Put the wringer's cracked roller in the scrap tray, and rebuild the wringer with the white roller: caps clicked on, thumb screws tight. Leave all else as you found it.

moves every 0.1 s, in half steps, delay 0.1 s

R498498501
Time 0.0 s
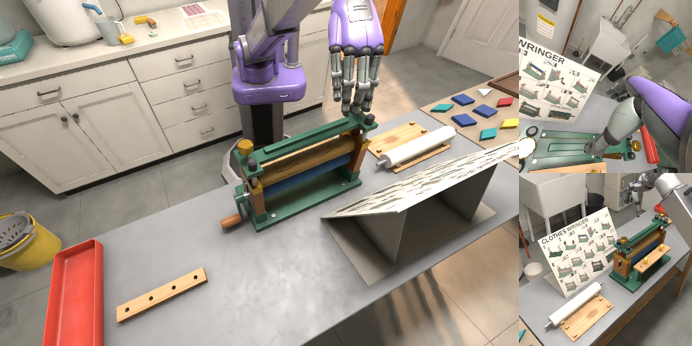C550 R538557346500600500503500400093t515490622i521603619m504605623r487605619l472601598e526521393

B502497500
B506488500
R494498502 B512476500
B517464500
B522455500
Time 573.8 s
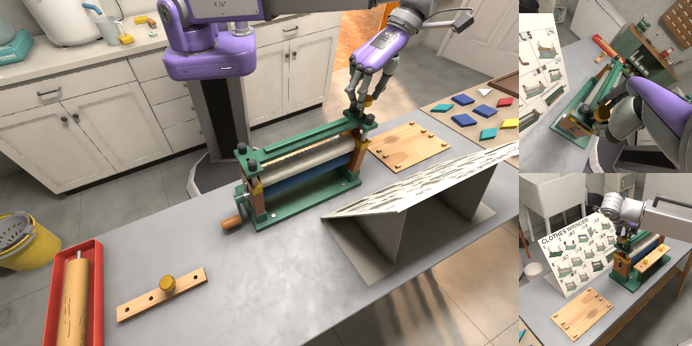C550 R556578369501600500411501455039t516520622i524575623m505575623r492529568l482530560e557531399

Rr500502505
R498498501500498500500i500499500r500502504l500501505
R498498501501492502500t499500500r499501503
R498498501501484502500l500501502
R496498501500474500500r500500501l500501502
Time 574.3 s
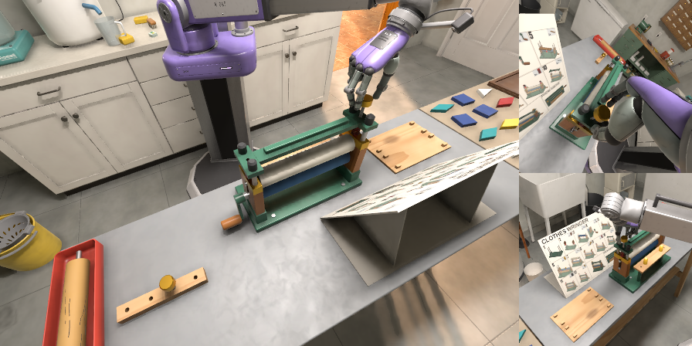C550 R556577369500600500412500453047t515516622i524578623m506579623r492532576l482532568e557531399

R496498501500464500500r500499501l500501502
R496498501500450500500
R498498501500438500500
R498498501499430498500
R498498501499428498500
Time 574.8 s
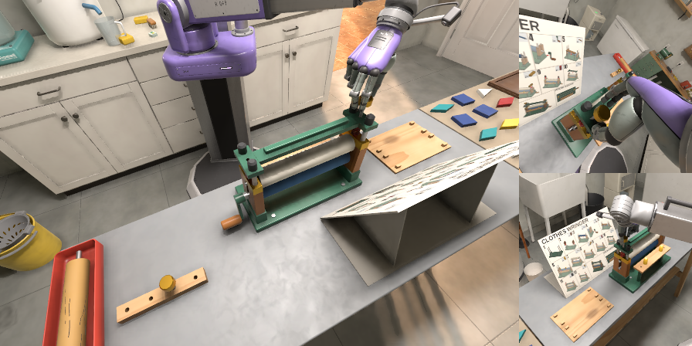C550 R555578369499600501435500424047t515517622i524578623m506579623r491531578l482533570e550531406

R496498501497428499500
R496498501497428499500
R496498501499428498500
R498496501501428497500
R497496499499430498500
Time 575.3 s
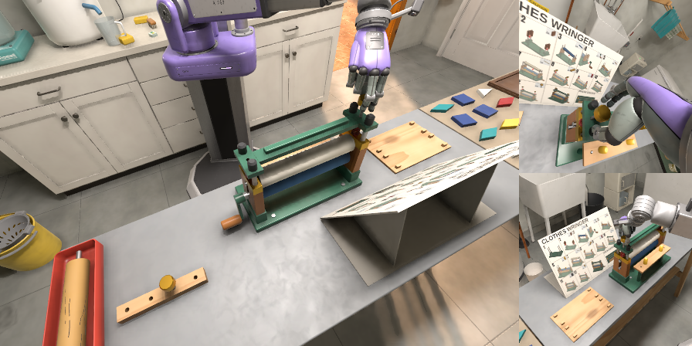C550 R555578369499600500500500400047t515517622i524578623m506579623r491531578l482533570e530531411

R498498501499430498500
R496500501499430498500
R496498500501428497500
R496498500501428497500
R497496499501428497500
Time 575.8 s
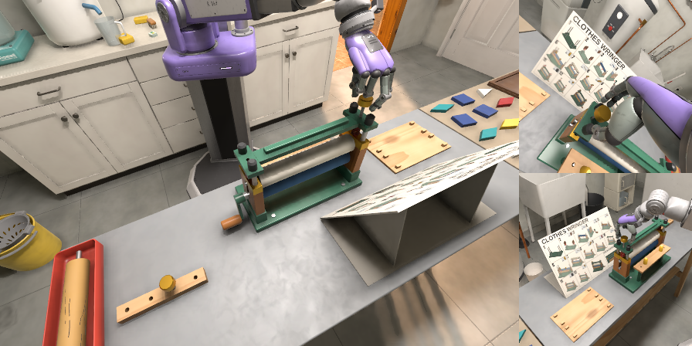C550 R555578369499600500553500415047t515517622i524578623m506579623r491531578l482533570e519532407

R497498499502428499500
R497498499502430499500
R498498501501428497500
R498498501501428497500
R497498499502428499500
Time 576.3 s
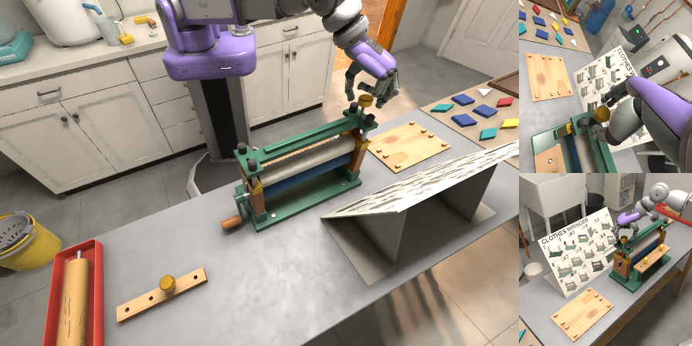C550 R555577369499600499593500464047t515517622i524578623m506579623r491531578l482533570e512531394

R497500499502432499500
R498498501502442499500
R498498501502454499500
R498498501502466499500
R498498501502476499500
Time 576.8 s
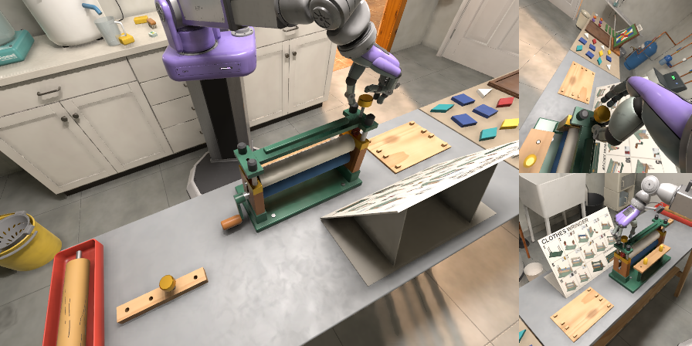C550 R555577368500600499598500517047t515517622i524578623m506579623r491531578l482533570e513531380

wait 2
R498498501500500500500
hold
Rt500501500i500498500m500498500
Rt500504500i500495500m500495500
Rt500508500i500492500m500491500
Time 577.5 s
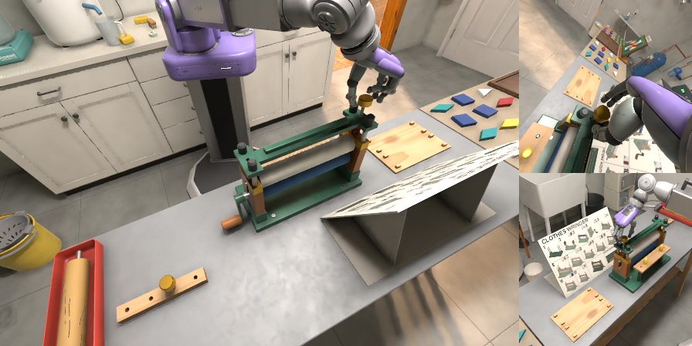C550 R555578368500600499596500528046t515517622i523578623m506578623r491531578l482533570e514531377

Rt500510500i500490500m500490500
Rt500510500i500489500m500489500
Rt500509500i500495500m500495500
Rt501504499m500498499
Rt502515494i499492498m500492496r500499497l501499498
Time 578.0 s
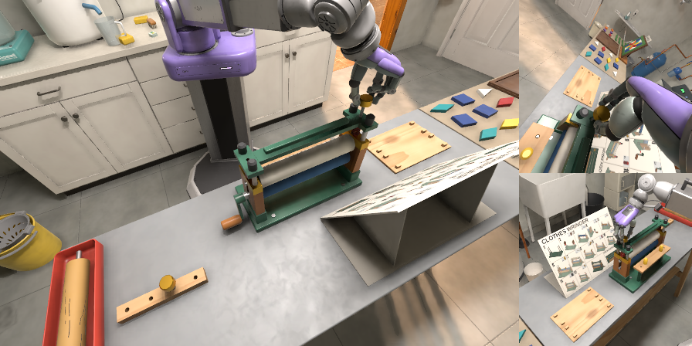C550 R555577368500600499596500528026t515526623i524567623m506567624r491531578l482533570e514531377

Rt503525489i498486496m500486494r500499496l501499496
Rt503528488i498485496m499485494r500499496l502499496
Rt503529488i498484496m499484494r500499496l502500496
R497498503500508500500r500499496l502500496
R496498501501516502500r500499496l501499496
R496498501501528502500t504529488r500499496l500499496
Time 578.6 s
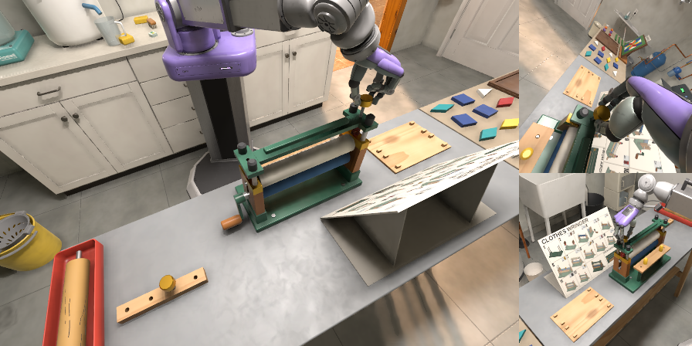C550 R555578368500600500597500526023t514527622i524566623m506566623r491530573l484531563e514531378

R496498501500536500500r500499496l500499496
R496498501500542500500i497484495r500499496l500500497
R496498501500542500500r500500496
R497498503500542500500
R497498503500540500500t506529488i497484496r500500497l500501499
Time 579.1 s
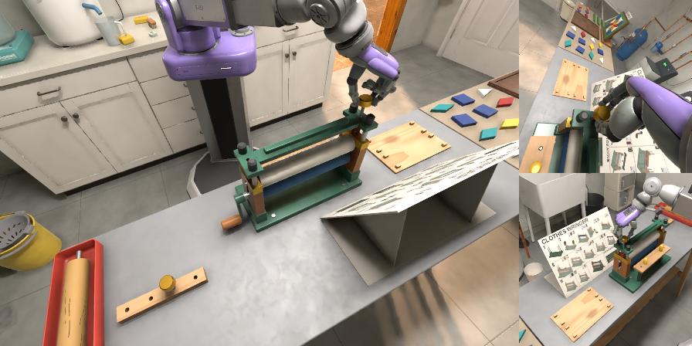C550 R555578368500600501600500495023t514527622i524566623m506566623r492528567l483531558e512532385

R499498503498540501500
R499500503498542501500r500500497
R498500501500542500500
R498500501500542500500
R499500503498542501500
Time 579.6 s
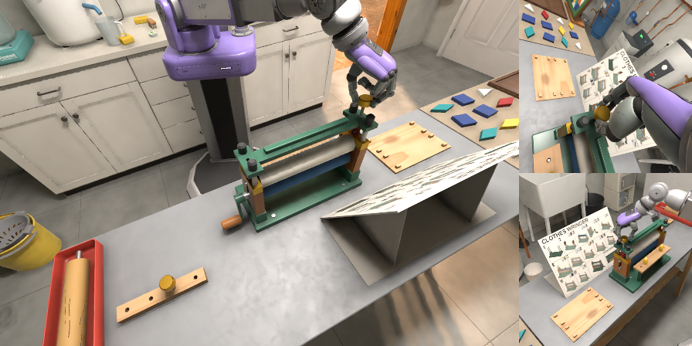C550 R555578368500600501592500460023t514527622i524566623m506566623r492528565l483531556e512532394

R499498503498542501500
R499498503500542500500
R499498503500542500500
R498498501500542500500
R498498501500542500500
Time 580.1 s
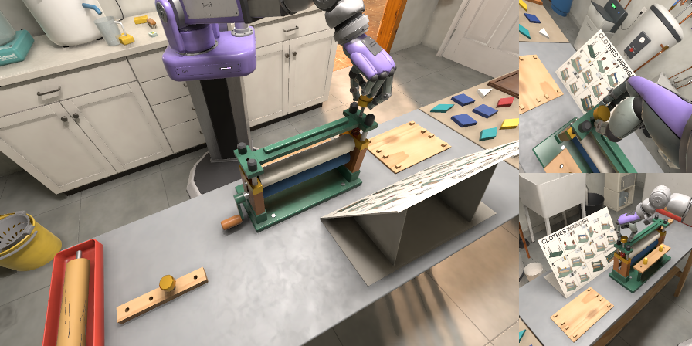C550 R555578368500600500568500427023t514527622i524566623m506566623r492528565l483531556e516532404

R496498501500542500500
R497498503498542501500
R499498503498542501500
R499498503501540502500
R499500503501542502500
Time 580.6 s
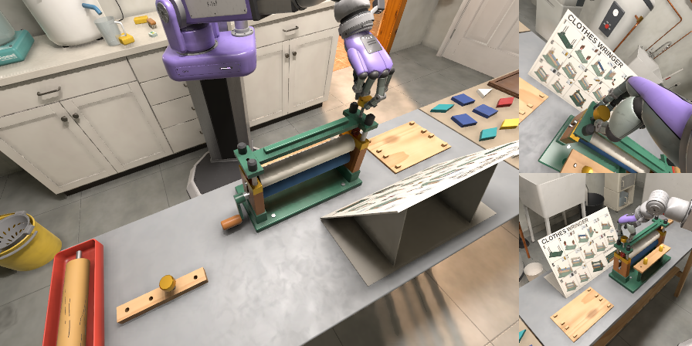C550 R555578368500600500541500409023t515527622i524566623m506565623r492528565l483531556e521532409

R501500502500542500500
R499498503500542500500
R499498503500542500500
R501498502501542502500
R501498502501542502500
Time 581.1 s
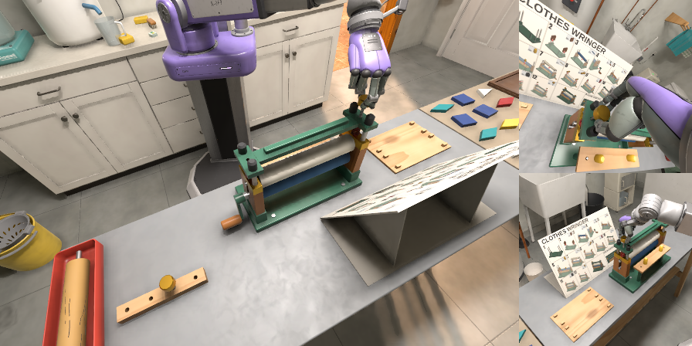C550 R555578369501600500501500400023t515527622i524566623m506565623r492528565l483531556e532532411

R501500502500542500500
R499500503500540500500
R499498503500542500500
R501498502502542499500i497482495r500501498
R501498502502542499500
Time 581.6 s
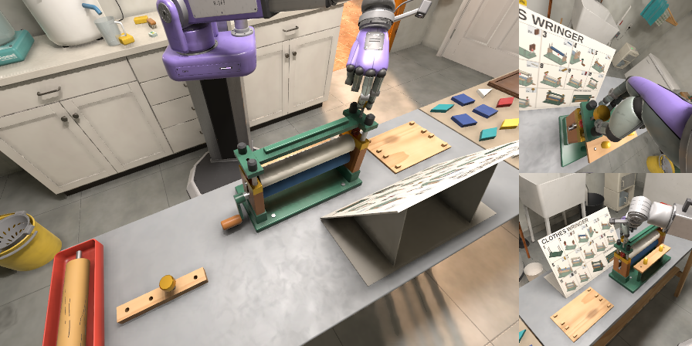C550 R555578369500600500469500405023t515527622i524566623m505566623r492528565l483531556e539532410

R499498503501542502500
R499500503501542502500
R499500503501542502500
R499500503502542499500
R498500501502540499500
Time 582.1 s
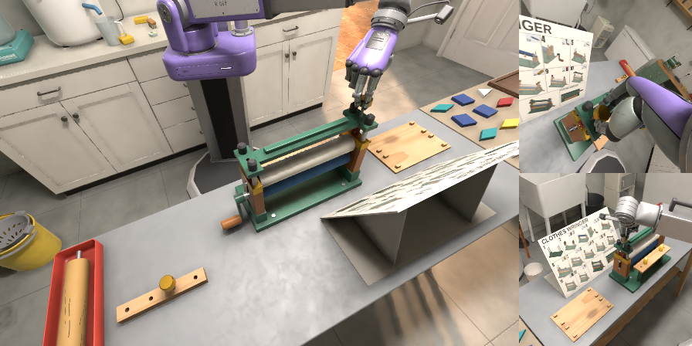C550 R555578369500600499436500423023t515527622i523566623m505565623r492529564l483532556e549531407

R498500501502540499500
R499498503500540500500
R499500503501534502500
R498500501503524501500
R498500501502514499500
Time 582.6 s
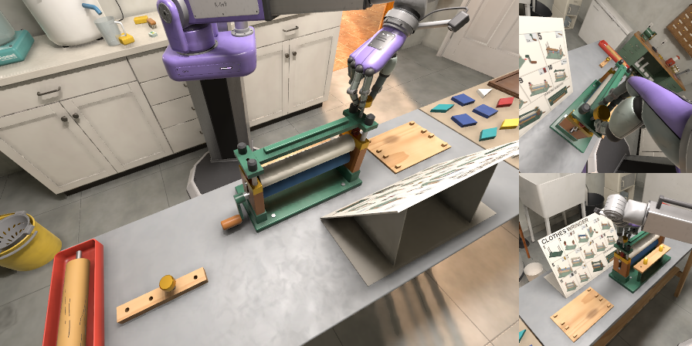C550 R555578369500600499414500449023t515527622i524566623m505565623r492529564l483532556e556531401

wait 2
Rt503522492i498486496m500489495r500500499
Rt501508498i499495499m500496499
Rt500499500i500501500m500501500r499500500l499500500
Rr499500500l500500499
Ri500501500m500501500r500500499l501500500
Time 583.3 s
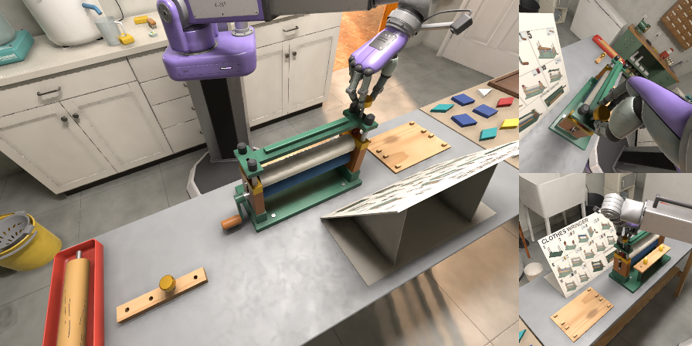C550 R555578369500600500411500454026t515526622i524567623m505566623r492529564l483532556e557531399

Rt500499500m500501500r501500500l501500500
Rt500497500i500503500m500503500l500500501
Rt500494500i500506500m500507500r500500503l500500505
Rt500492500i500509500m501510500r499501507l500499507
Rt500494500r499501505l500499508
Rt500497500r500500503l500500505
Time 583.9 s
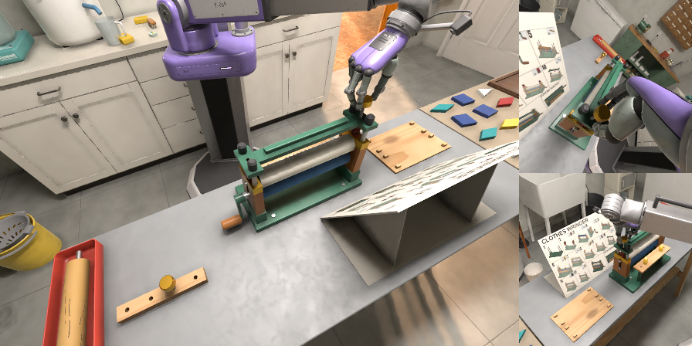C550 R555578369500600500411500454040t515520622i524575623m506574623r492529568l483531560e557531399

Rr500501503l500501503
R498498501500498500500r500501503l500501502
R498496501500492500500r500501503l500501502
R498496501500484500500r500501503l500501502
R498496501500474500500r500501503l500501505
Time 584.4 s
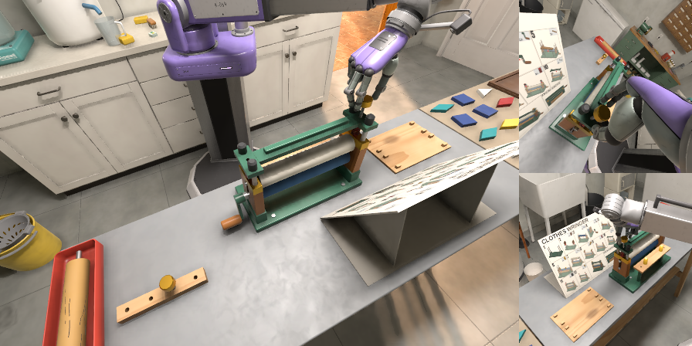C550 R555578369500600500414500449047t515517622i524579623m506578623r492531575l482532566e556531400

R498498501500464500500
R498500501500450500500
R497500499499436498500
R496498500499430498500l500500501
R496498501499430498500
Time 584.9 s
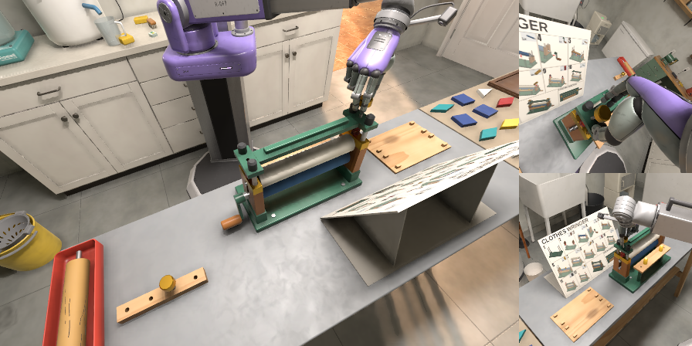C550 R556578369500600501441501419047t515517622i524579623m506578623r492531578l482532570e549531406

R496498501497430499500
R498498501499428498500
R498498501500428500500
R498498501499428498500
R496498501499430498500
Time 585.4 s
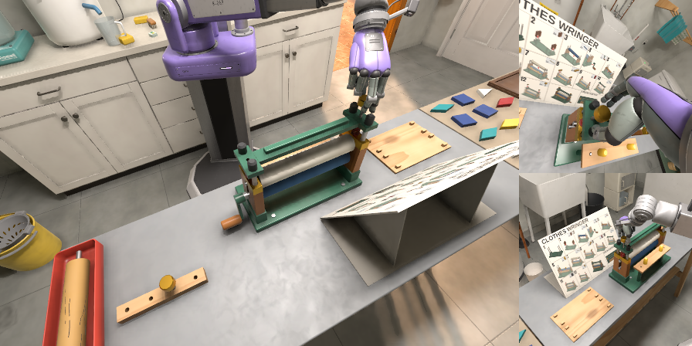C550 R555578369499600501501501400047t515517622i524579623m506578623r492531578l482532570e533532411

R496498501499430498500
R496498501499430498500
R498498501501430497500
R498498501501430497500
R497498499501428497500
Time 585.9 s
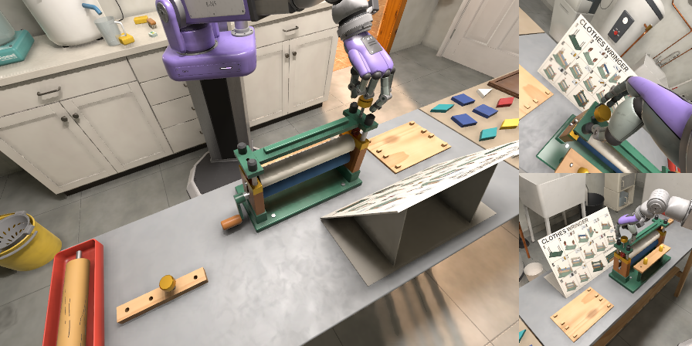C550 R555578369499600500559500419047t515517622i524579623m506578623r492531578l482532570e519532407

R496498500501428497500
R496496500502428499500
R498496501502428499500
R500496500502428499500
R498498501501430497500
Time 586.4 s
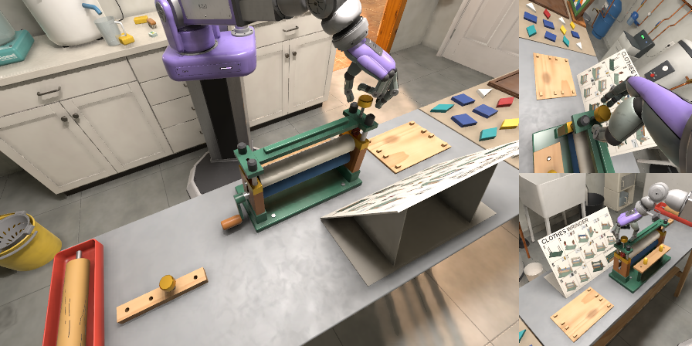C550 R555578369499600499595501470047t515517622i524579623m506578623r492531578l482532570e512532394

R498498501502432499500
R498498501502442499500
R497498499502454499500
R496498500502466499500
R498498501502476499500
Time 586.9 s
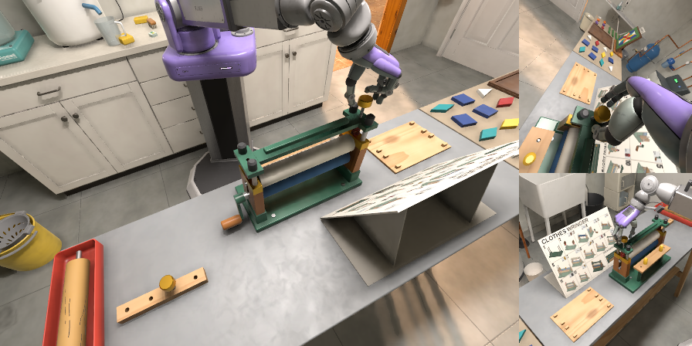C550 R555578369500600499598500520047t515517622i524579623m506578623r492531578l482532570e513531380

hold
hold
hold
Rt500503500i500498500m500496500
Rt500506500i500495500m500492500
Rt500509500i500491500m500490500
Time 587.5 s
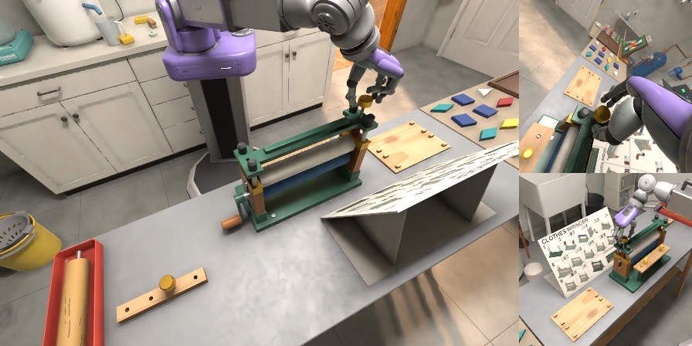C550 R555578369500600500596500528043t515518622i524577623m506576623r492531578l482532570e514532377

Rt500510500i500490500m500489500
Rt500510500i500492500m500494500
Rt500499500i500494500m500498500
Rt501509497i499493499m500493497r500499498l501500499
Rt502518493i498490497m499488495r500499496l501499496
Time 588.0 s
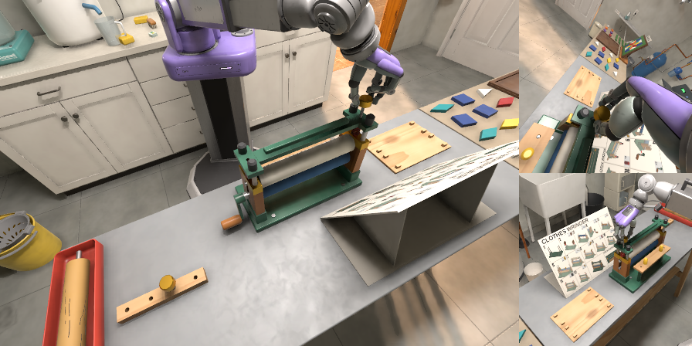C550 R555578369500600500596500528027t515525622i524567623m506568624r492531578l482532570e514531377

R496498501500504500500t502520493i498490497l502499496
R497498499501512502500t502522492i498488497m499487495r500499496l502499496
R497498499501522502500t502521493r500499496l501500496
R498498501500532500500r500499496l501499496
R496498501500538500500r500499496l501499496
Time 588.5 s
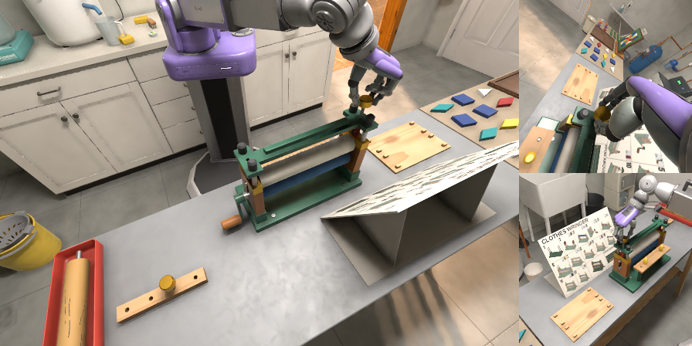C550 R555578368499600501599501517024t515527622i523566623m505566623r492530572l483531563e514532379

R496498501500540500500t502524491i499487497m500485495r500499496l501500496
R496498501498542501500t503527490i498485497m500484494r500499496
R496498501498542501500t503529488i498484496m500483493r500499496
R496496501500542500500r500500496l500500498
R496496501500542500500r500500496
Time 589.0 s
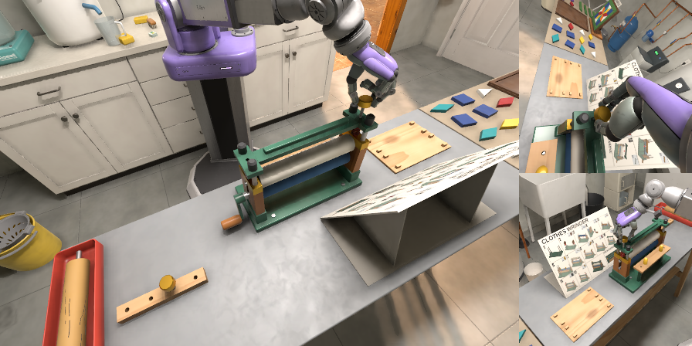C550 R555578369499600501598501481023t514527622i524565623m506566623r492528567l484530558e511532388

R496496501498542501500t504529488m500482493l500501499
R498498501498542501500t504526490i497486497m500484494r500500497
R498498501500540500500t504528489i497485496m499483493
R496498501500540500500t504529488
R496500501498542501500t504525491i498487497m500485494
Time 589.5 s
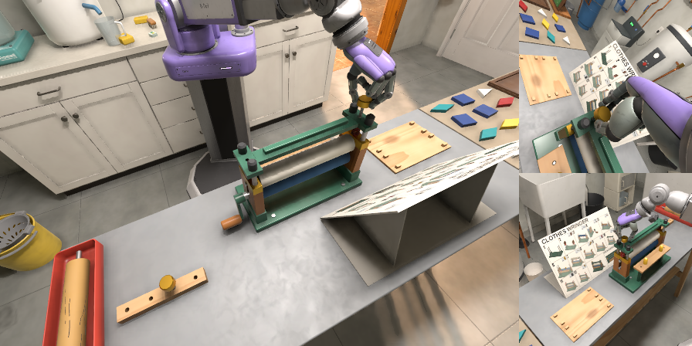C550 R555578369500600501583501444023t515527622i524565623m505566623r492528564l483531556e513532399

R496498501498542501500t502519493i498490497m501488495
R496498501500540500500t503522492i498488497m500486495
R499498503500540500500t503524491i498487497m499485494
R499498503500542500500t504529488i497484496m499482492
R501498502500542500500t503526490i497485496m500484493
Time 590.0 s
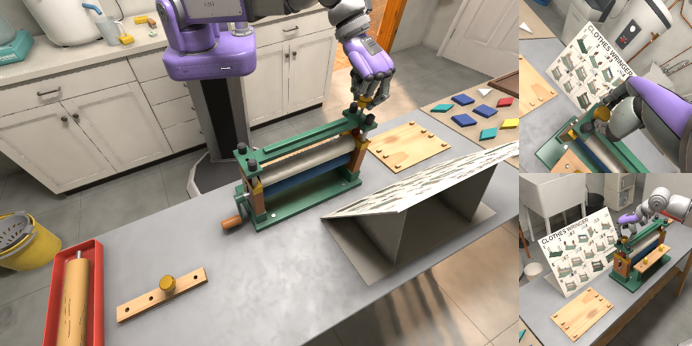C550 R555578368500600501556500417023t515527622i524565623m506566623r492528564l483531556e518532406

R498496501500540500500t504528489i497484496m500483493
R499496503501540502500t504529488m499482493
R499498503501542502500
R499498503500542500500
R497498503500540500500
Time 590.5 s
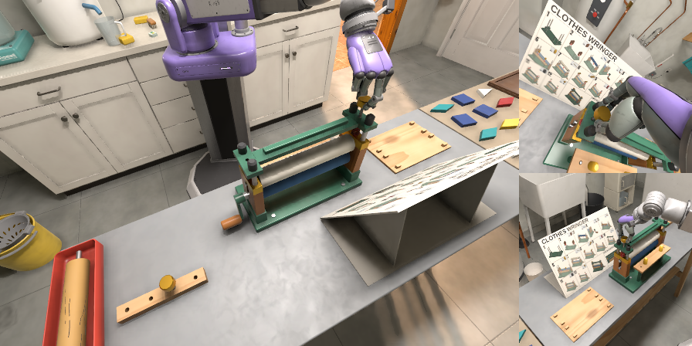C550 R555578368500600501526501404023t515527622i524565623m505566624r492528564l483531556e524532409

R497500503500542500500t504527489i498485496m500483493
R499500503501542502500
R499498503501540502500
R499498503501540502500
R499498503500542500500
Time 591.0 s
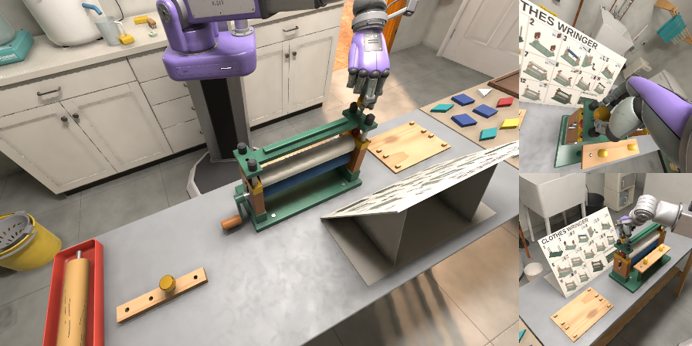C550 R555578368500600500487500401023t515527622i524565623m506566624r492528564l483531556e534532411

R499500503502542499500
R499500503502542499500
R499500503503542501500
R500500504501540502500
R500500504503540501500
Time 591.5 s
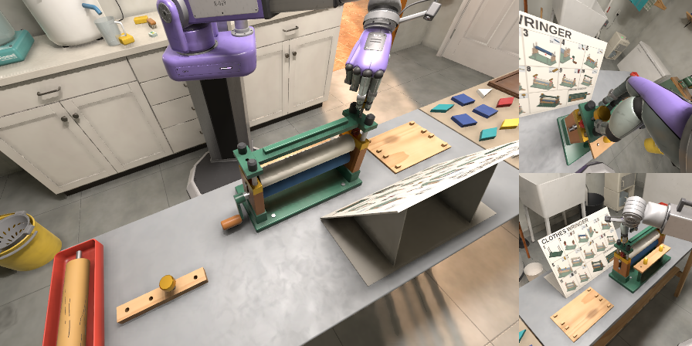C550 R555578368501600499451500413023t515527622i524565623m506566624r492528564l483531556e544532409

R500500504502540499500
R500500504502542499500
R500500504503542501500
R499500503503542501500
R499500503503540501500
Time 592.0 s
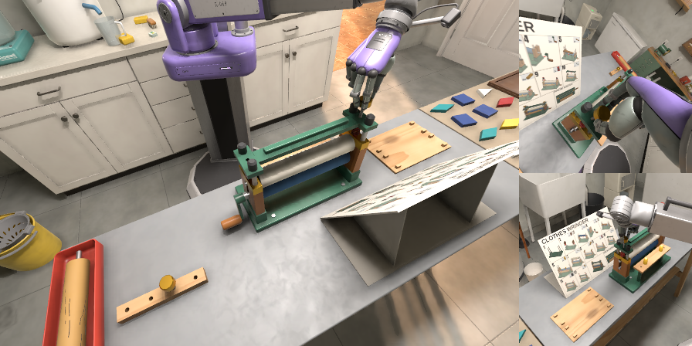C550 R555578368501600499425500433023t516527622i524566623m506566624r492528564l483531556e551531405

R499500503502536499500
R499500503502528499500
R500500504502518499500t502528488i497484495m500482492
hold
hold
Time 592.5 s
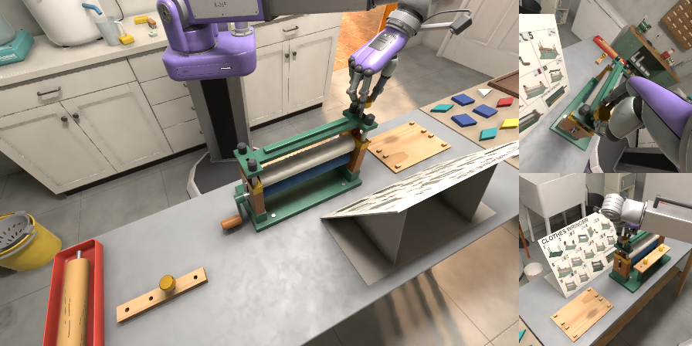C550 R555578369501600499411500454023t516527622i524566623m507566624r492528564l483531556e557531399

hold
Rt501515495i499492498m499491496r500500499
Rt499500500i500500501m499500500r500499500
Rt500499500m500501500r499500500
Ri499500500r500501500
Rt500499500i499500500m501500500r500501500
R498500501500500500500t500499500r500500499
Rt500495499i500506499m500504499r500499500
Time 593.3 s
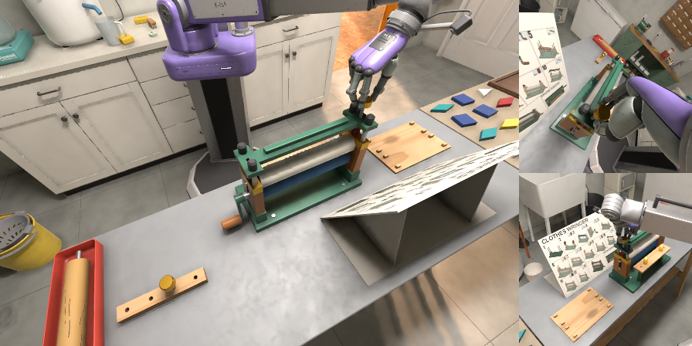C550 R555578369501600500411500454028t516525622i524568624m507569624r492529565l483531556e557531399

Rt499493500i500511499m499509499r499501506l499501504
Rt499492500i500510498m499511498r499501507l499500506
Rt499495501i500505499m499506500l500500510
R498496501t500498500i500501500m500501500r500502507l500501507
Rr500502506
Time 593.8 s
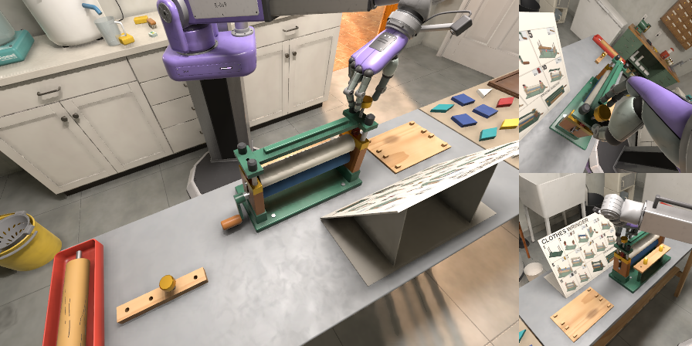C550 R556579369500600500411500454047t515517622i524579622m506579622r492529571l483531563e557532399

R498498501500496500500r500501503l500500502
R498498501503488501500r500501502l500500504
R496498501503478501500
R496498501500470500500
R498498501500456500500
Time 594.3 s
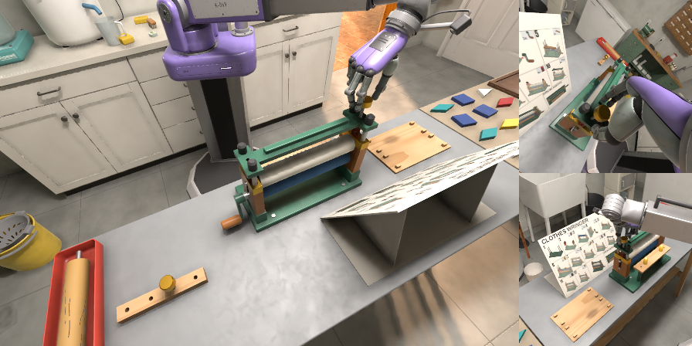C550 R556578369500600501415500447046t515517622i524579623m506578623r492532578l482532569e556531400

R500498500500442500500
R498498501499434498500
R496498501499430498500
R496496501499428498500
R498498501499428498500
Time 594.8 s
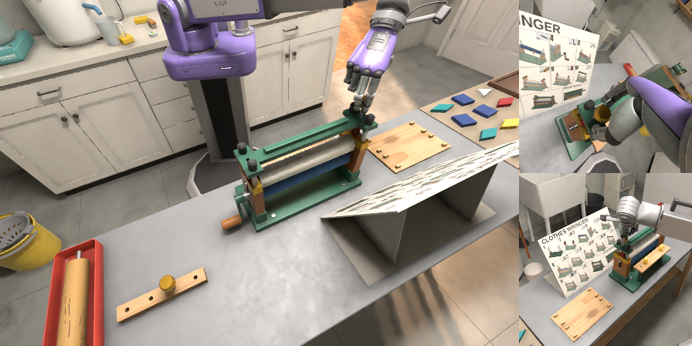C550 R556578369499600501457501410046t515517622i524579623m506578623r492532578l482532570e542532409

R498498501499430498500
R496498501499428498500
R496498501499430498500
R496498501499430498500
R496498501499430498500
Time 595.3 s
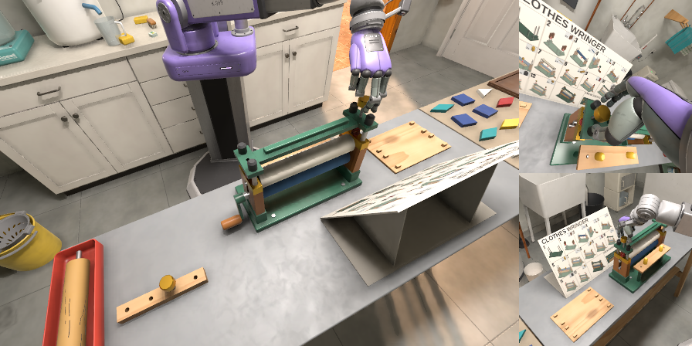C550 R555578369499600501518501402046t515517622i524579623m506578623r492532578l482532570e526532410

R498498501499428498500
R497498499499428498500
R497498499501428497500
R497498499501430497500
R497498499501430497500
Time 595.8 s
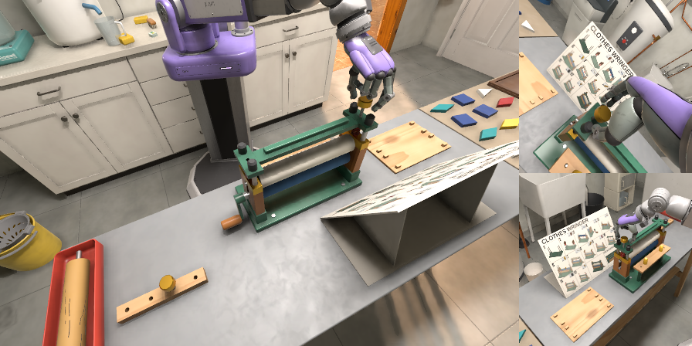C550 R555578369498600499569501427046t515517622i524579623m506578623r492532578l482532570e516532404

R497498499502430499500
R497498499502428499500
R498498501502428499500
R496498501502428499500
R497498499502436499500
